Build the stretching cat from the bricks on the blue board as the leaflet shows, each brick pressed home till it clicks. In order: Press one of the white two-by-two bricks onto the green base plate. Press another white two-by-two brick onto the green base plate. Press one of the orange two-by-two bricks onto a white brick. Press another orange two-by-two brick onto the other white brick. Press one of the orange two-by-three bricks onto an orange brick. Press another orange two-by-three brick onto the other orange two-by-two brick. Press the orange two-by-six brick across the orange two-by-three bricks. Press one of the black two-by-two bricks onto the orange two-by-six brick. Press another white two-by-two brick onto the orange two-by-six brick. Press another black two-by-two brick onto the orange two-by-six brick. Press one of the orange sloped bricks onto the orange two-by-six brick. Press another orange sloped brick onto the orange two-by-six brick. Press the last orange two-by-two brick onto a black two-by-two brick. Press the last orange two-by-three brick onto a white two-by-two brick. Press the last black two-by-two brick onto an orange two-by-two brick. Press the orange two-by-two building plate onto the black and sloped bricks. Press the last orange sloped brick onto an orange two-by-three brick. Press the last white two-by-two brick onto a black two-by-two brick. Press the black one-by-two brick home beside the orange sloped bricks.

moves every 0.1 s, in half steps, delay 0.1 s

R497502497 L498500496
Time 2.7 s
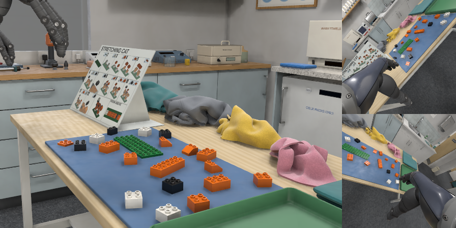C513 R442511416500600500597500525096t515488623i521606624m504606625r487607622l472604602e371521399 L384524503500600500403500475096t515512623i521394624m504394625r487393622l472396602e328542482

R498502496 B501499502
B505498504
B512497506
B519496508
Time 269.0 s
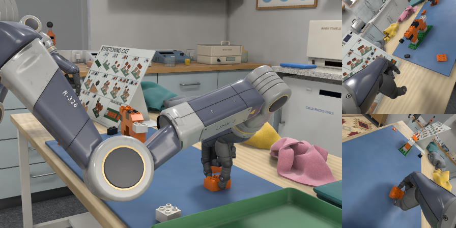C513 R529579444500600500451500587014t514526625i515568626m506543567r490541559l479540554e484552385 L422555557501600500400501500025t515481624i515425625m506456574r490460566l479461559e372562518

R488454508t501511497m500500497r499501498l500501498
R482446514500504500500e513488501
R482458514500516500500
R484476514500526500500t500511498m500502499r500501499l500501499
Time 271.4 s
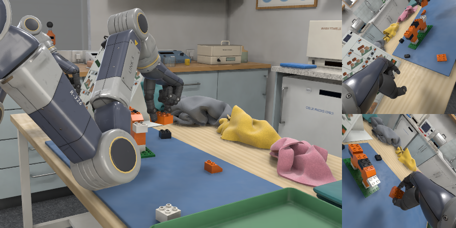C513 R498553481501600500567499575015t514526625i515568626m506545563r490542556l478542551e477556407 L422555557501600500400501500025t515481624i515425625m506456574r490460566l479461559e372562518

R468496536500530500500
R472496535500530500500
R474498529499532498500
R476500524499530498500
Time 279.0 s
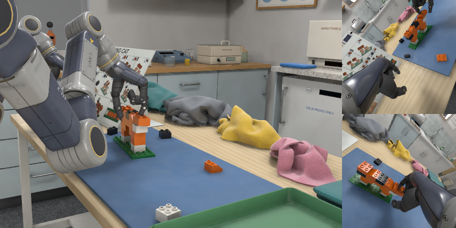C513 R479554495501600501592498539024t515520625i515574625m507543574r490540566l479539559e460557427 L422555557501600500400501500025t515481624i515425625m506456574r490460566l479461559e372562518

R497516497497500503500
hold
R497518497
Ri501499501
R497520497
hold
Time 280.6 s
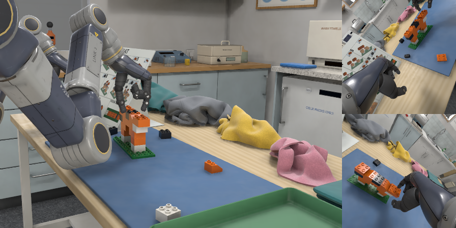C513 R481551493500600501591500542023t515520625i516574626m507543575r490540566l479539559e462555428 L422555557501600500400501500025t515481624i515425625m506456574r490460566l479461559e372562518

R522502486500468500500 L520496480500496500500e487498501
R528502483500468500500 L530492469500494500500e486496502
R532502479500468500500 L539488460500494500500e485492507
R534502478500466500500 L549486454500492500500e486490513
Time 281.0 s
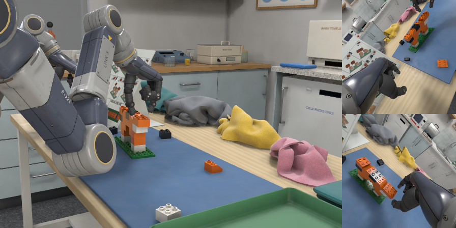C513 R487551491500600500579500561024t515520625i515574626m507543575r490540566l479539559e465557423 L426555554500600500400500498025t515481624i515425625m506456574r490460566l479461559e370562519

R535504480502466499500 L555488451500490500500e492488517
R538504481502468499500 L556490449500490500500
R537502479500468500500 L556490449502490499500
R537502479500468500500 L554488449502490499500
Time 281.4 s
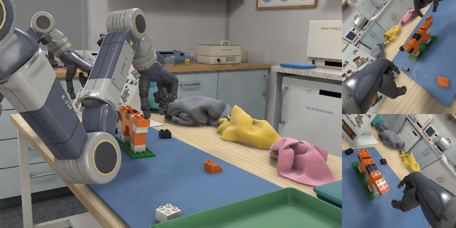C513 R496552486500600500559500581024t515520625i515574626m507543575r490540566l479539559e468559416 L440552542500600500401500490025t515481624i515425625m506456574r490460566l479461559e369559522

R535502480500468500500t500499500 L553486452499490498500e530488524
R531502482500468500500 L555486456499490498500
R532502483500468500500 L556488459500490500500
R534504483500466500500 L564492471500492500500
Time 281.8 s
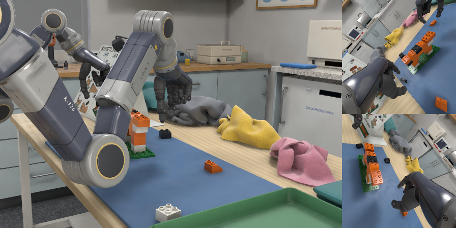C513 R504553482500600500536500593024t515519625i515574626m507543575r490540566l479539559e471558413 L452549532500600500402500482025t515481624i515425625m506456574r490460566l479461559e376557526

R536504482500466500500i499501500 L570494486500494500500
R536506482502468499500 L571496501500496500500
R533506481502468499500i500501500 L570498510501496497500
R533504481500468500500 L568498515501496497500
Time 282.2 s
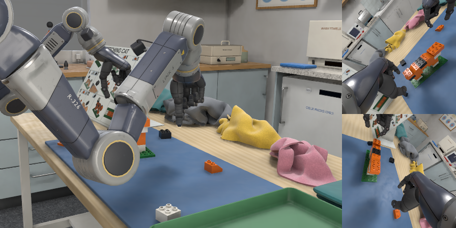C513 R512554479500600500511500599025t515519625i515575626m507543575r490540566l479539559e476556410 L468548531499600500403499478025t515481624i515425625m506456574r490460566l479461559e388552532

R534502478500468500500 L566496516500496500500
R536502477500468500500 L569496517502496499500
R537504479500466500500 L570498515501496497500e541470512
R535504480500466500500 L568504515501496497500
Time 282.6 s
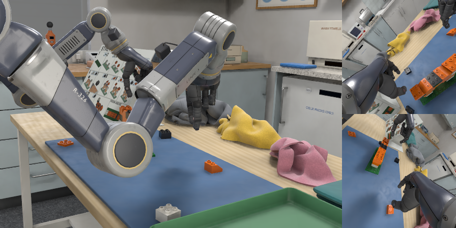C513 R520555475500600500486500599025t515519625i515575626m507543575r490540566l479539559e482551409 L484548534499600500403499475025t515481624i515425625m506456574r490460566l479461559e398546535

R529502482500468500500 L564514515501496497500
R524504485500468500500 L551534510
R518510487500470500500 L536554506
R519526485500478500500 L521564504
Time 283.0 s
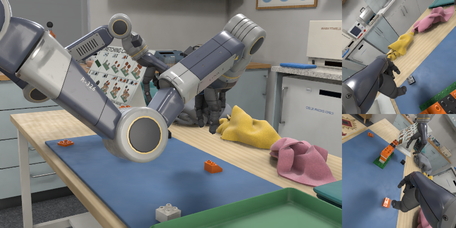C513 R526556471500600500464500593025t515519625i515575626m507543575r490540566l479539559e488545409 L496552537500600500404500473025t515481624i515425625m506456574r490460566l479461559e406543536

R521542484499486498500 L513564501500500500500
R516550491 L509558500
R505552498500498500500 L506550499
R499544498 L504536498
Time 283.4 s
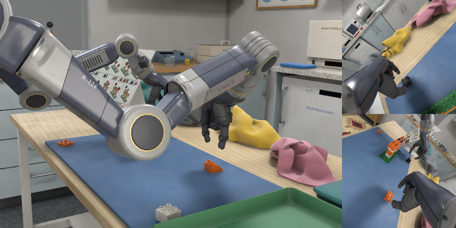C513 R531566469500600500453500588025t515519625i515575626m507543575r490540566l479539559e490544408 L501567538499600500404499473025t515481624i515425625m506456574r490460566l479461559e405547531

R497532497 L503524497e497504497
R497520497 L502514499
R497512499 L500508500
hold
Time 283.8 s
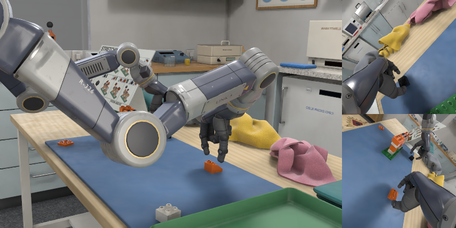C513 R531572469500600500453500588025t515519625i515575626m507543575r490540566l479539559e488546407 L502572538500600500404500473025t515481624i515425625m506456574r490460566l479461559e404549530

hold
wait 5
R498498501
hold
hold
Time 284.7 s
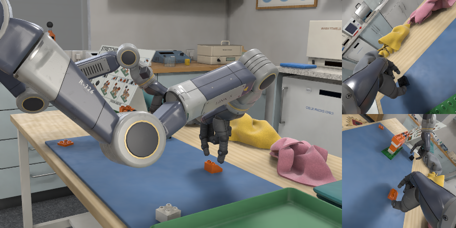C513 R531573469500600500453500588025t515519625i515575626m507543575r490540566l479539559e488547407 L502573538500600500404500473025t515481624i515425625m506456574r490460566l479461559e404549530

hold
L500504500
L500508500
L501514497
L501516497
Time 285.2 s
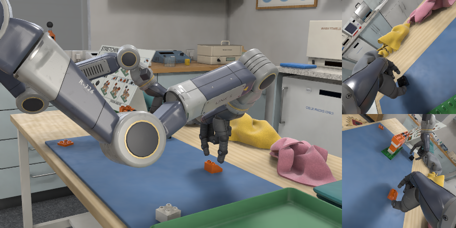C513 R531573469500600500453500588025t515519625i515575626m507543575r490540566l479539559e488546407 L502574538500600500404500473025t515481624i515425625m506456574r490460566l479461559e404550530

L500516500502500499500
L498516501
L498512501
L500508500
